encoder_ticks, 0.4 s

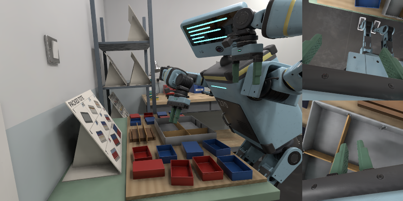R joints 131 11 -96 115 -104 74 74, 433 63 95, 35 22 -91, 55 -84 1, 18. L joints 44 116 38 137 -32 102 -121, 213 297 296, 0 0 -100, 0 -100 0, 110. Torso joints 383. Base. Camera 610 909 344, -8 -98 -16, -99 9 -5
3539,2177,960,3351,863,2895,2886,18,2552,3366,2484,3605,1687,3206,674,110,383,0,0,2048

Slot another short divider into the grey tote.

3520,2252,968,3295,920,2816,2572,18,2555,3369,2487,3600,1691,3209,673,110,380,0,0,2048
